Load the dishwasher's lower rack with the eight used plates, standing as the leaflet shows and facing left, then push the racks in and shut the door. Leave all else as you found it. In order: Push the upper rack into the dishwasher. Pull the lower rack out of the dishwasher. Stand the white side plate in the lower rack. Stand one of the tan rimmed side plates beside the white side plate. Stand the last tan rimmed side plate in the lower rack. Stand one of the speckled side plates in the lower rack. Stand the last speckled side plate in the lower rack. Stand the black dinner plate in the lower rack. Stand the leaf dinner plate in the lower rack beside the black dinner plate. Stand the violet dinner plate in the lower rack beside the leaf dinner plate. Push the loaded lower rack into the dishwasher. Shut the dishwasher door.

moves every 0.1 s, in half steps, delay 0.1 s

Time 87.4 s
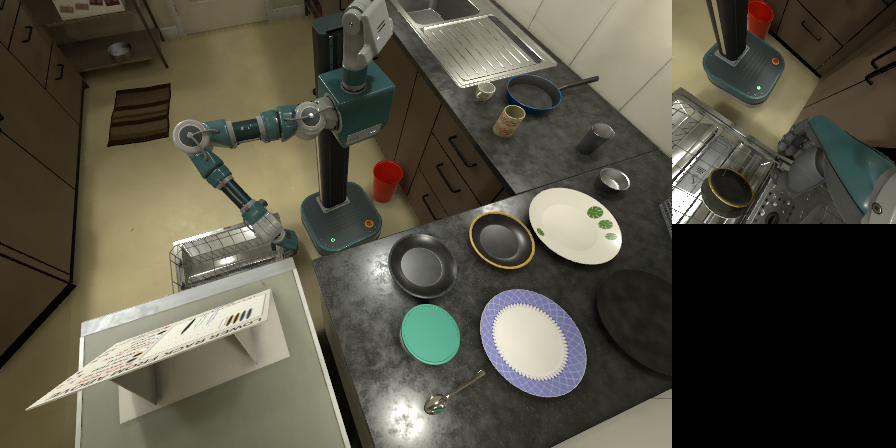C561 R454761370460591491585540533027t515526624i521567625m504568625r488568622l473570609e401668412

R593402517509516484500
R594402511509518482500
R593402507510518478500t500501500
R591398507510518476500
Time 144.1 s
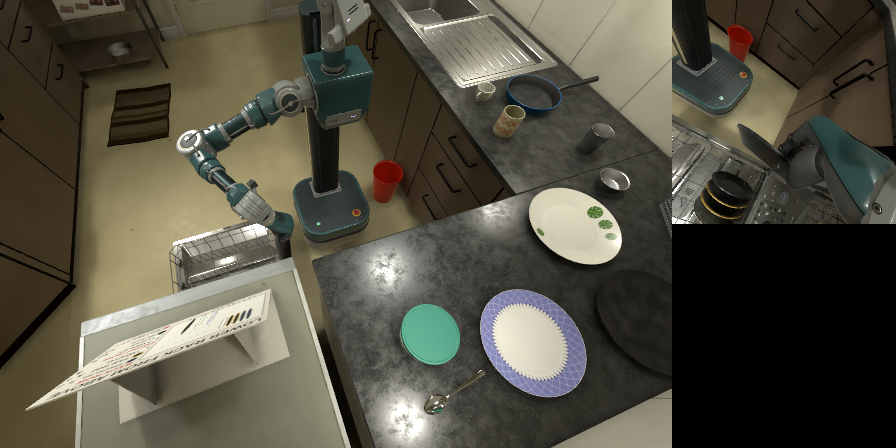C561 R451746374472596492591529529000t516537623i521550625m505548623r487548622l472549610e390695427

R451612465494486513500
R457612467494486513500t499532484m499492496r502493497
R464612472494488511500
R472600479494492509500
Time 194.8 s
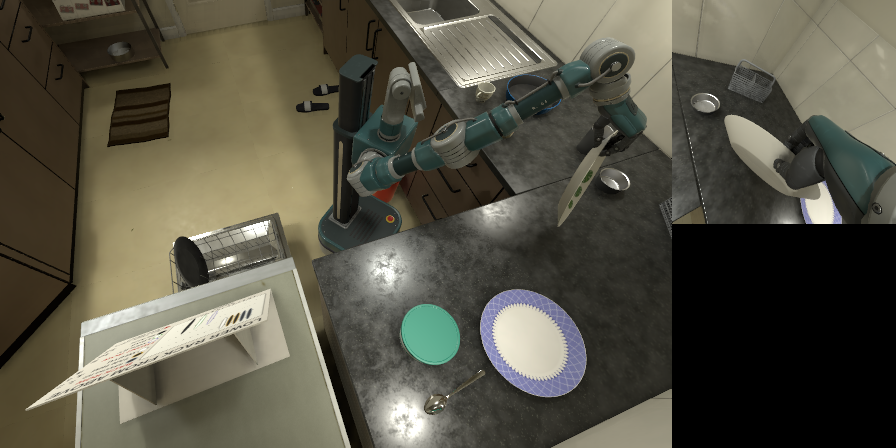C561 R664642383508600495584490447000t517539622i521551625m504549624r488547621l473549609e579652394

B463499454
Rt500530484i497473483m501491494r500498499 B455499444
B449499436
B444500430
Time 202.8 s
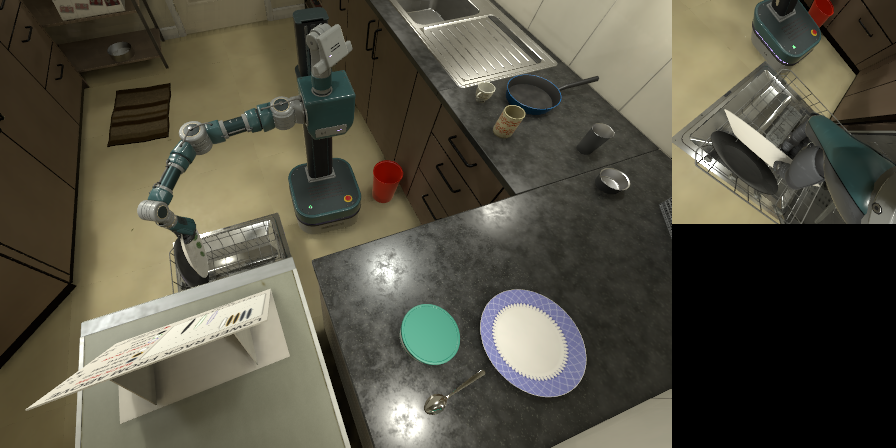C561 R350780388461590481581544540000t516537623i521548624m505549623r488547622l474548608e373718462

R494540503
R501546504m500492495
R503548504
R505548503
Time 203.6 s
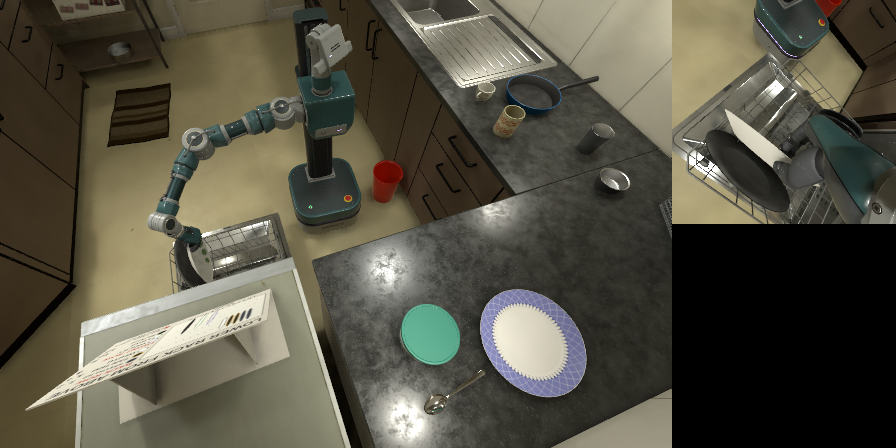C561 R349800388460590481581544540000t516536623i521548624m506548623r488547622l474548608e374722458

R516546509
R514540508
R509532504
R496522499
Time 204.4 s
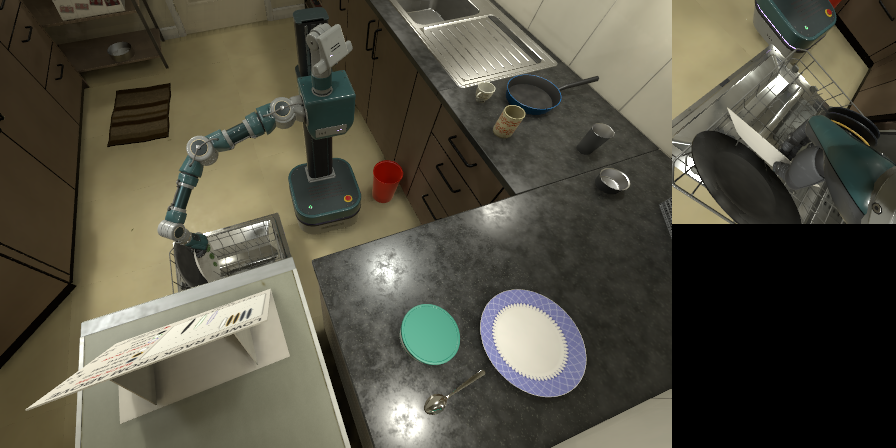C561 R350814389461590481581544540000t516535624i521548624m505547623r488546622l473548608e377727454

R509498504t500499500i500503500m501503500r500503500l500503500
R509496504t500499500i500503500m501503500r500504500l500503500
R509496504t500496500i501508500m501508501r500508500l498507500
R509496502t500489500i501515501m500515502r500520501l499516501
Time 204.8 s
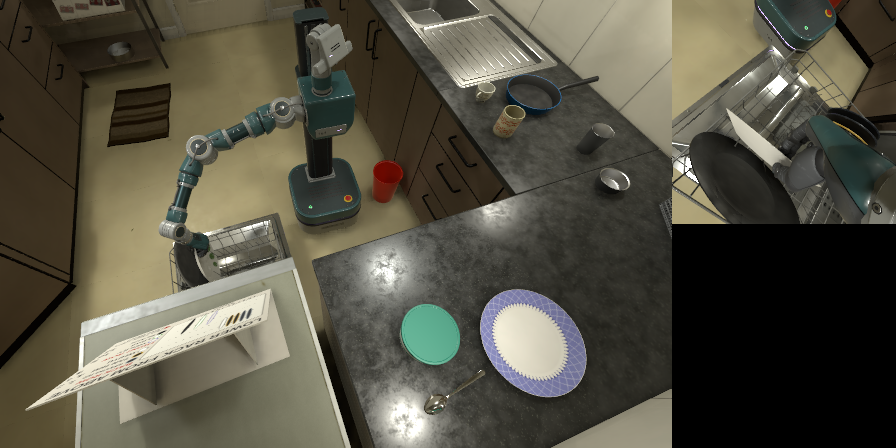C561 R351814389460590481581544540003t516533624i521551624m506550623r488549622l473550608e376727455

Rt499489501i500514501m499515502r500517501l499515501
Rt499494501i500510501m498510502r500511500l500511501
Rm498505501r500504499l500507500
Ri500502500
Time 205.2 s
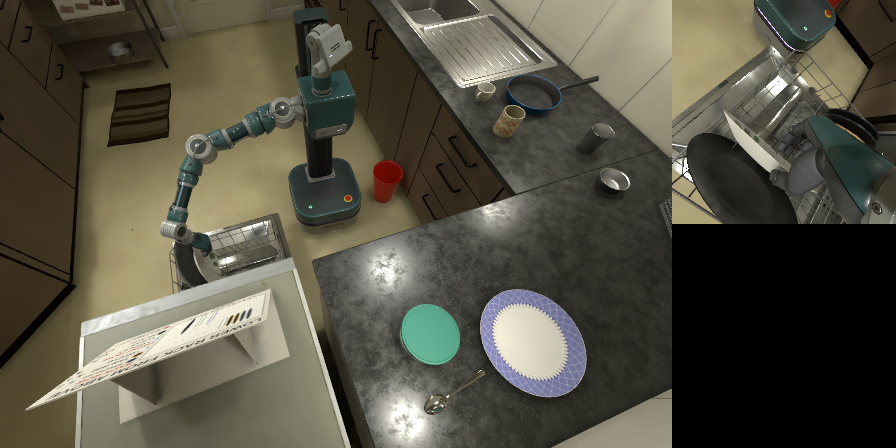C561 R352814389460590481581544540028t515522624i521566625m506566625r488567622l472566609e376726455

Rr500501500
R502492502t500501500
R503484504
R505468503
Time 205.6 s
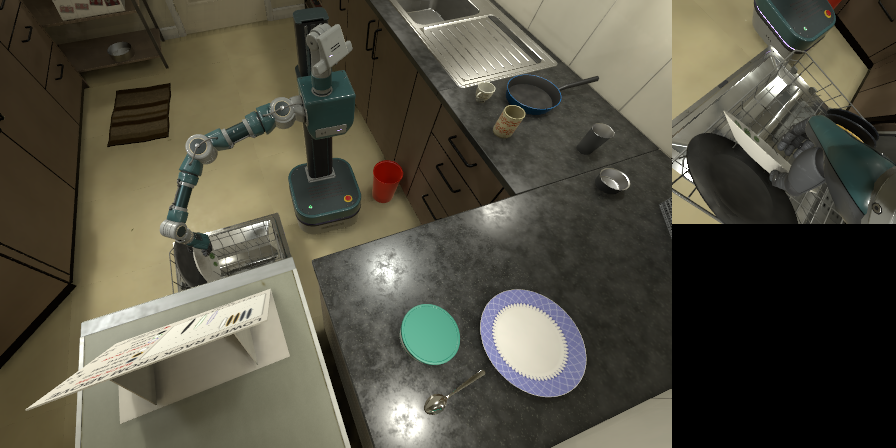C561 R352813389461590481581544540030t515522625i521568625m504568625r488569622l472570609e376726455

R507456505
R513444504t500501500
R521434502500502500500t500502500
R546424495503504493500
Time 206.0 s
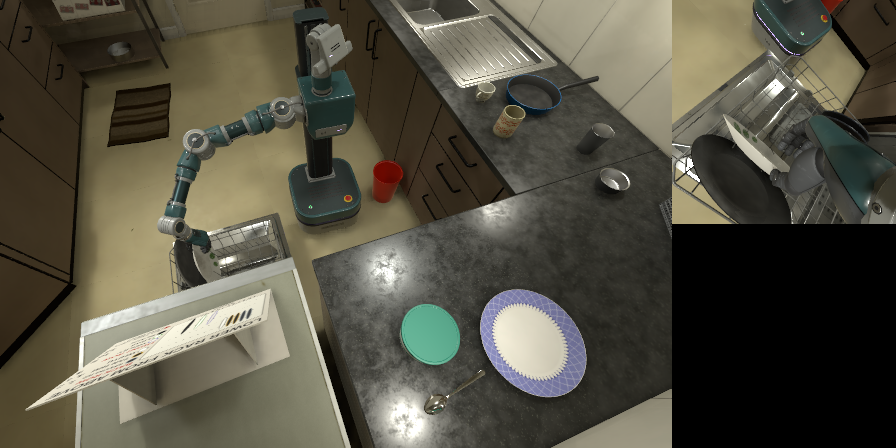C561 R353805390460590481581544540029t515523625i521568625m504568625r488569622l472570609e374723459

R569418489506506489500t500502500
R591414485510508486500
R599412485511510484500
R604412489511514482500
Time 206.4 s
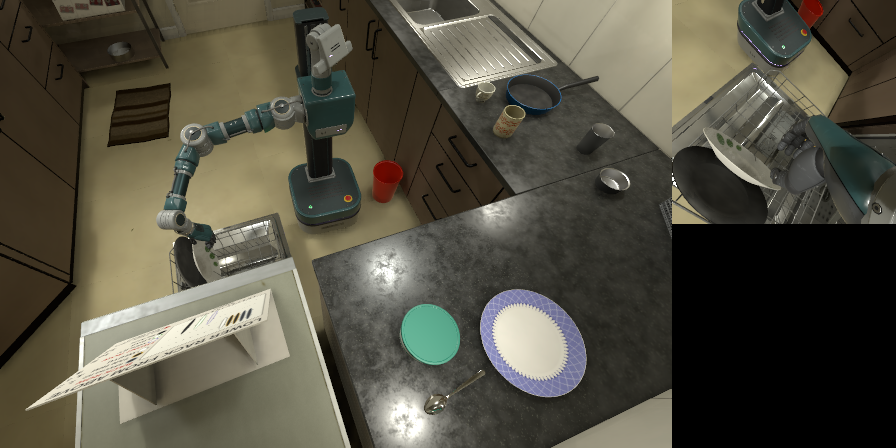C561 R367788388466593486585537538027t515525624i521568625m504568625r488569622l472570609e373720461

R606412488511514482500e510490476
R608414488511516482500e513490471
R610416488511516482500e514492467
R610418491511516482500e513494471
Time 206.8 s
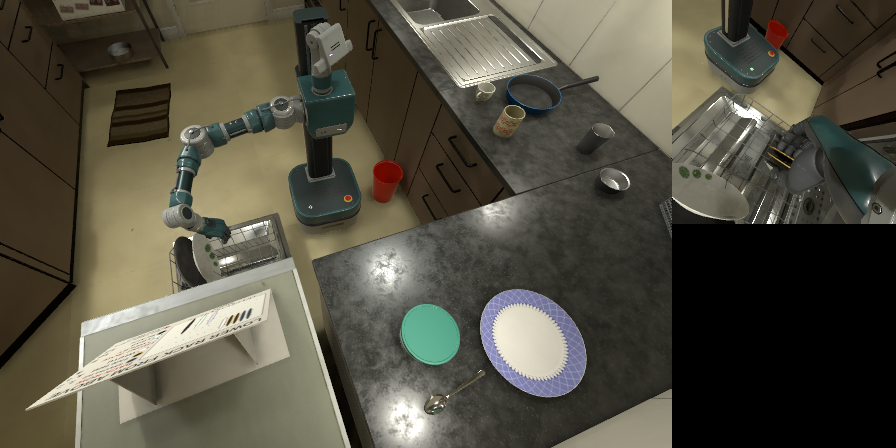C561 R389770385477597496592523531027t515526624i521568625m504568625r488569622l472570609e375718456

R609416496511518484500
R609418498511518484500
R611418497509518484500
R611416497507520484500
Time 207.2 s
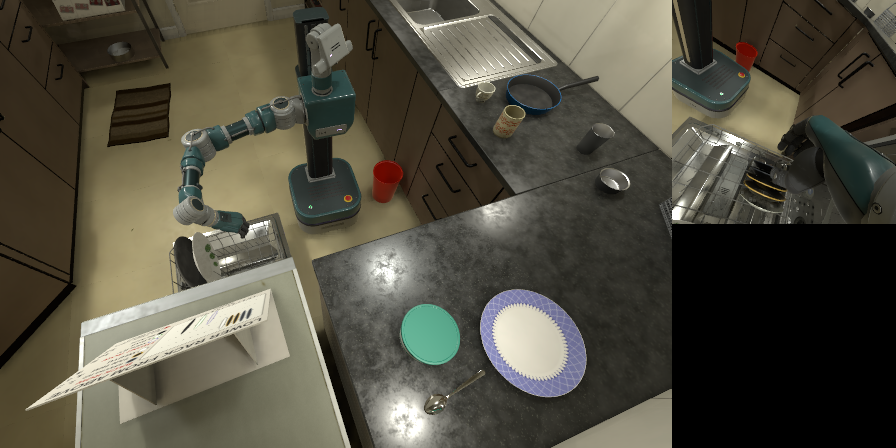C561 R413753384489599506597509521027t515526624i521568625m504568625r488569622l472570609e378717450

R611412497507520484500t500501500i500501500r500499500
R614414499507520484500i500499500
R616418501507520484500e526480467
R615420505505522485500i500499500e525476469
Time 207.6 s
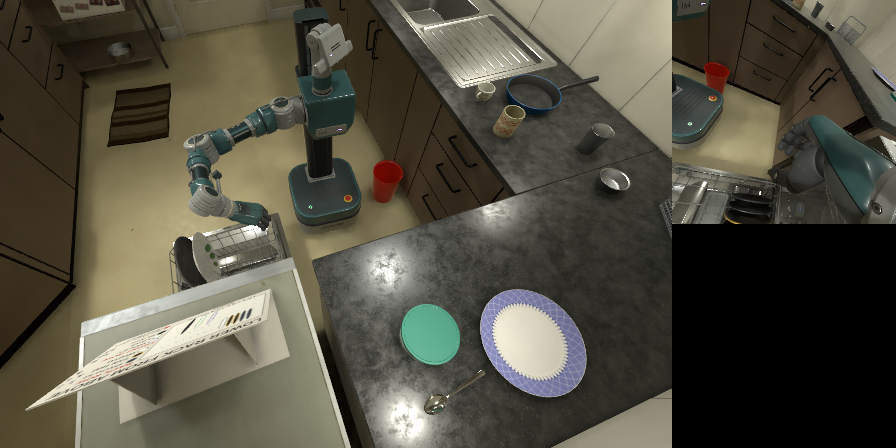C561 R437735384502599513600498507026t515526624i521568625m504568625r488568622l472570609e383715443

R613420505504522487500e527478470
R611422506504522487500e531478468
R611420506504524487500m500499500l500499500e533476467
R611418508502526487500e535470469
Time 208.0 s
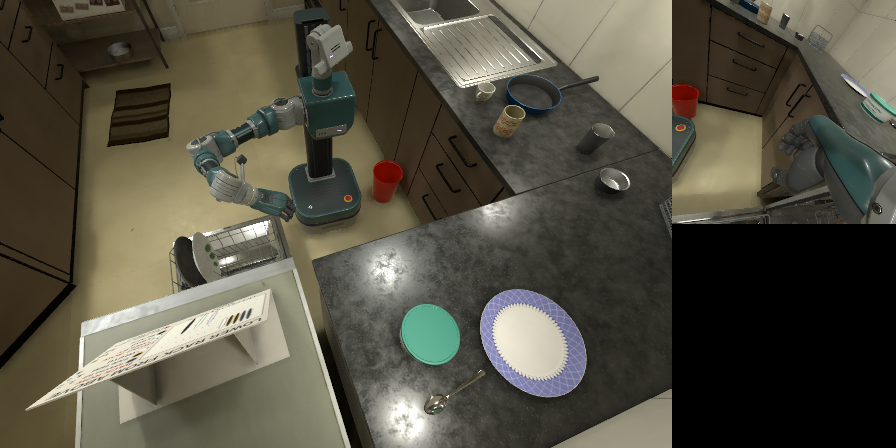C561 R464716385515598515599487489025t515527624i521567625m504568625r488568622l472570609e391708434

R612420510502526489500e539466470
R612422510500528490500
R612426510498530490500
R608430512496534491500
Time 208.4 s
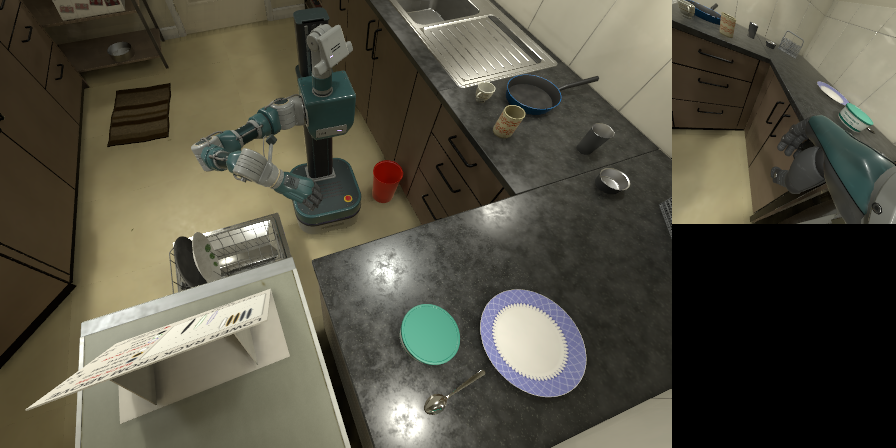C561 R485701386523596513594481472025t515527625i521567625m504567625r488568622l472569609e398702429

R607434517494536491500e544448484
R601444516492536491500e541444490
R590456516491536494500
R576466514489538494500
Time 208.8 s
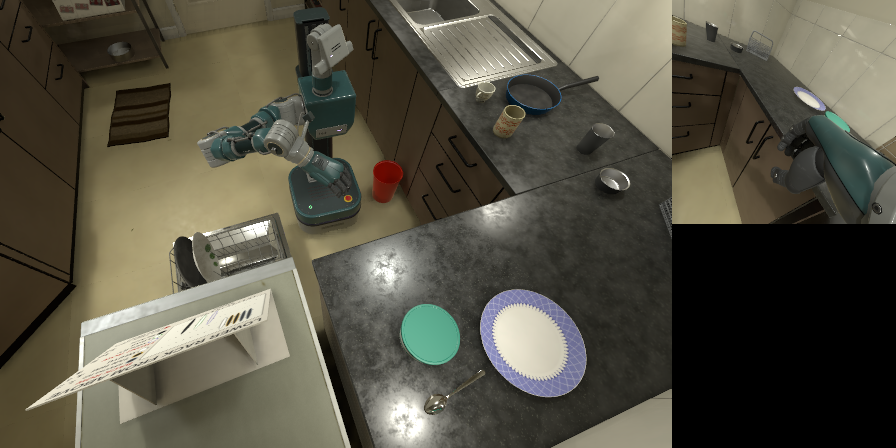C561 R508688388531595503583475451025t515527625i521567625m504567625r488568622l472569609e408691425

R566474516487540494500
R554486516483540495500
R547496513481538497500
R538506509481540497500
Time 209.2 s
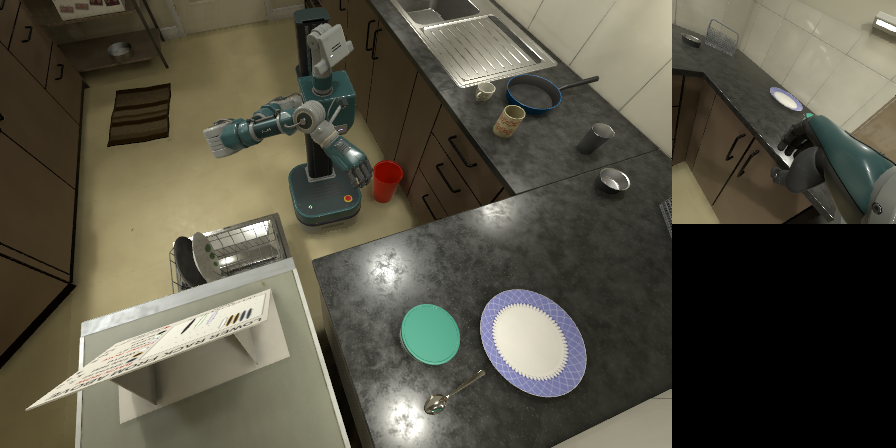C561 R522682390533593485565466432025t515527625i521567625m504567625r488568622l472569609e416680425

R532514508479540498500
R522520508478538500500e534464508
R516522507478532500500e534468508
R509518506484524499500
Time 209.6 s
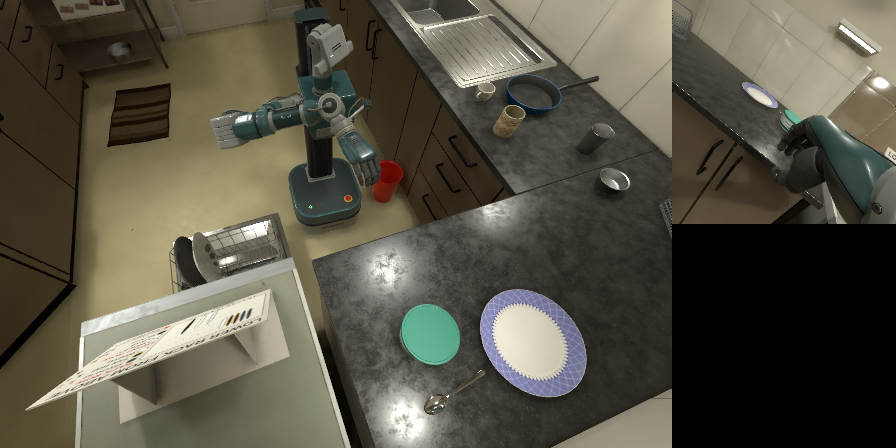C561 R529685391527589463544455423025t515527625i521567625m504567625r488568622l472569609e424672427

R505514503490516500500
hold
hold
hold
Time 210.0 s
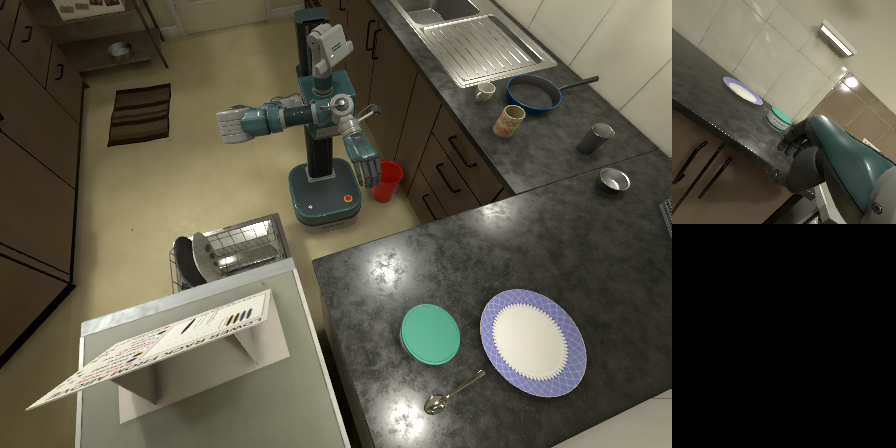C561 R530688391522585452534448422025t515527625i521567625m504567625r488568622l472569609e428669427

hold
hold
R501500504
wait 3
R503500504 B502501501
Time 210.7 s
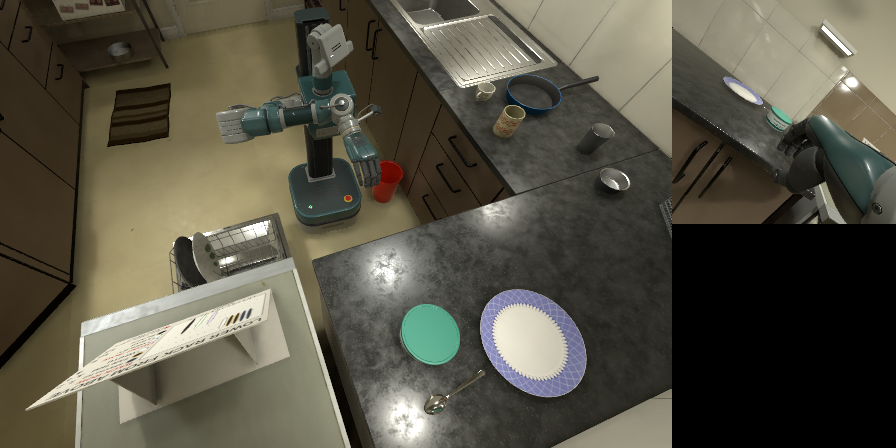C561 R530688391522585453534448422025t515527625i521567625m504567625r488568622l472569609e428669427

B507502502
B515503503
B523505505
B530507508
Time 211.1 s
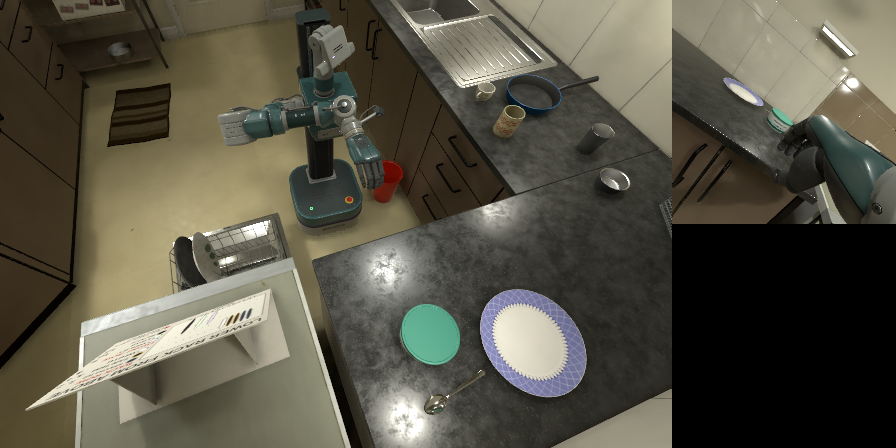C561 R532687388522585453535448422025t515527625i521567625m504567625r488568622l472569609e430669424

B536509510
B542511511
B548512511
B552513512
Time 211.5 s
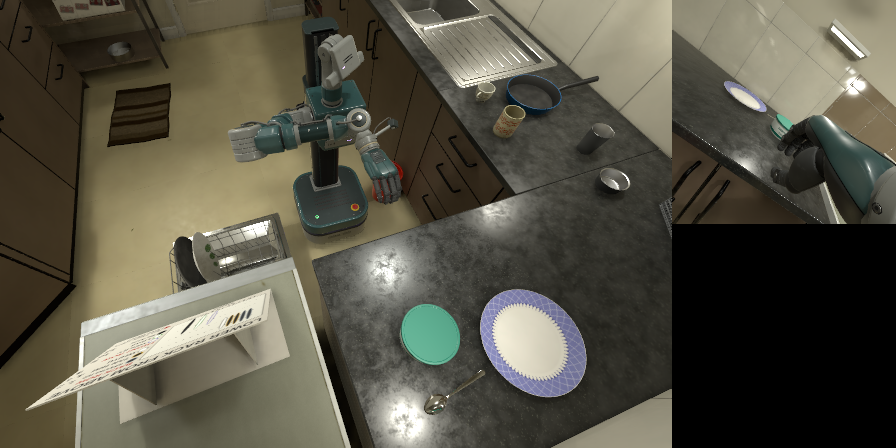C561 R546688373523585454538448423025t515527625i521567625m504567625r488568622l472569609e443669404

B555514514
B558514515
B560515515
B560515515
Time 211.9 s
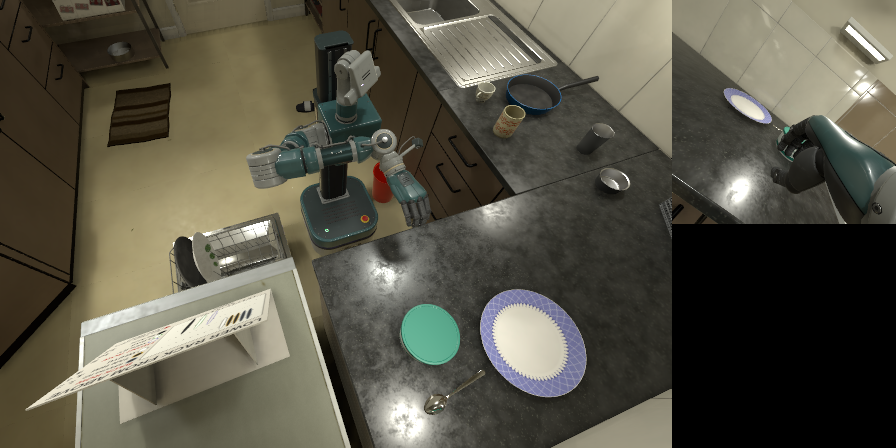C561 R562688356525585454540448425025t515527625i521567625m504567625r488568622l472569609e456669387

B559515515
R501498504 B558514514
B556514513
B552513513
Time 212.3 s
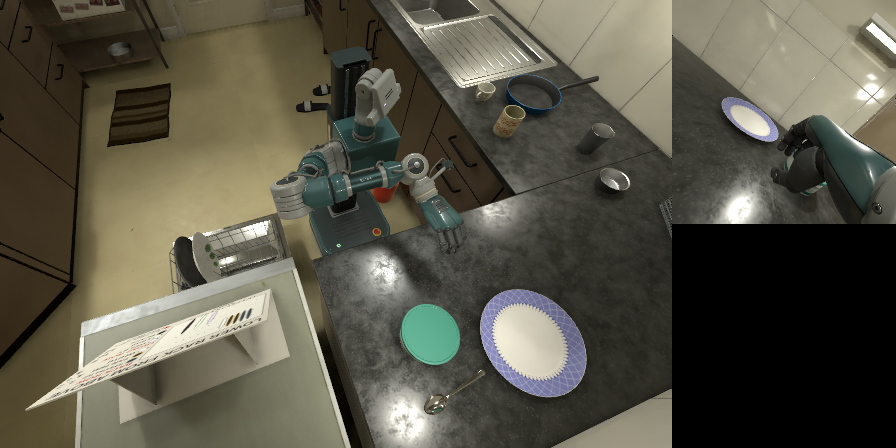C561 R582688337527585456544448427025t515527625i521567625m504567625r488568622l472569609e474669363

B547512512
B542511511
B537509509
B531507508
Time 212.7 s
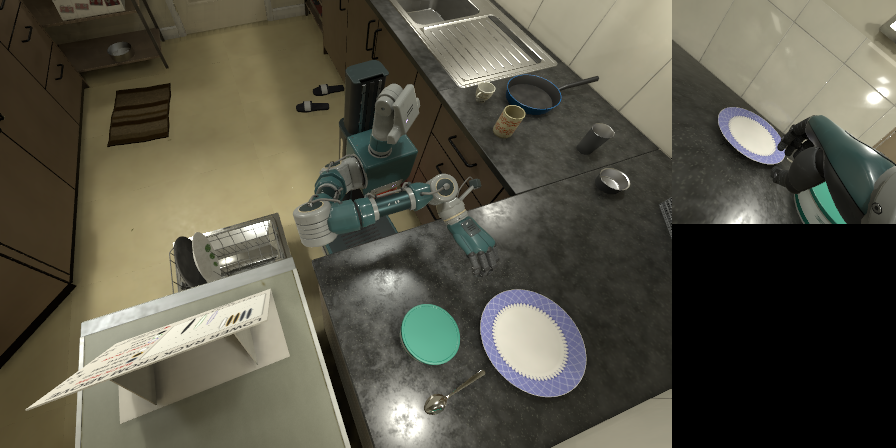C561 R598688323529585457546448428025t515527625i521567625m504567625r488568622l472569609e490669345

B523505506
B515504504
B508502502
hold
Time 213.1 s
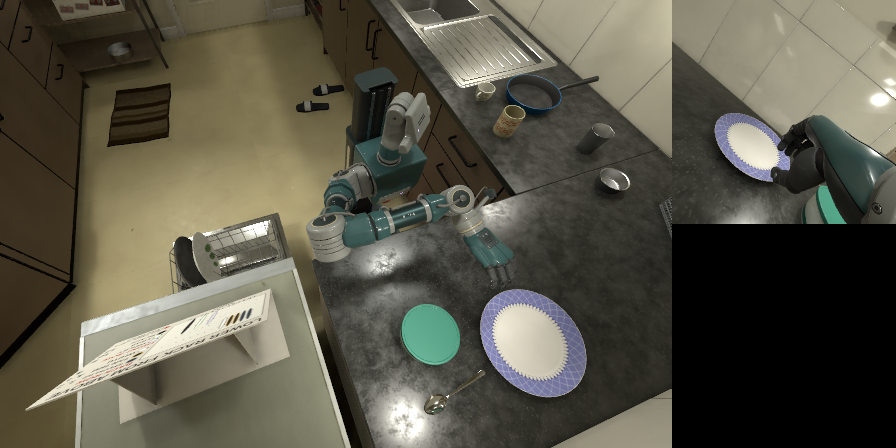C561 R605688316529585457547448429025t515527625i521567625m504567625r488568622l472569609e499669335

hold
hold
hold
R504508501
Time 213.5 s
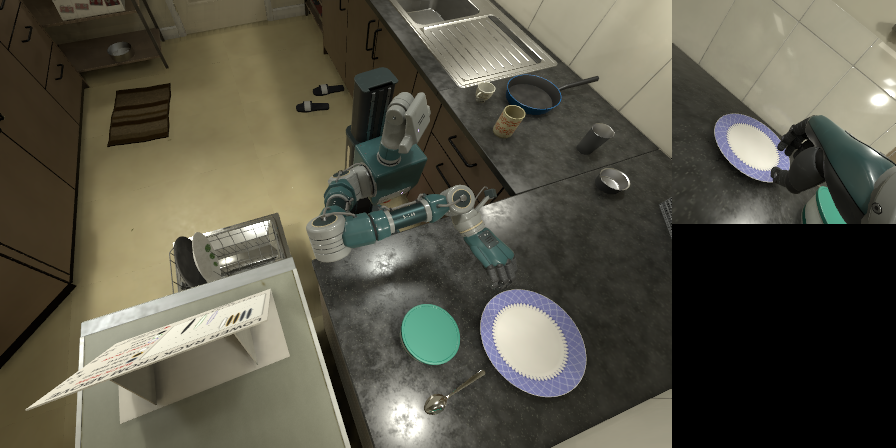C561 R605687316529585457547448429025t515527625i521567625m504567625r488568622l472569609e499669335

R507544497493500495500
R515582493486500490500
R520606488484498489500e514550469
R522604488484498491500e519550470
